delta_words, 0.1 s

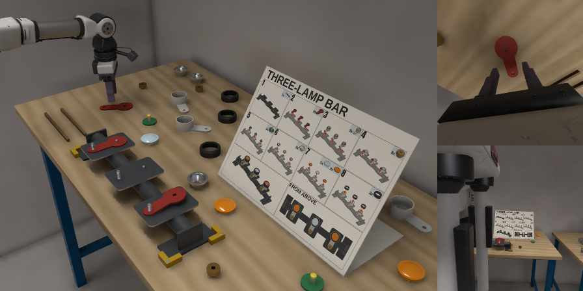R -346 661 1339, 1 100 0, 9 0 -100, 50. Base. Camera 711, 0 54 84, 100 1 0

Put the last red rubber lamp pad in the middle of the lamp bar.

R down 4 away 1 ccw 1 B500500500
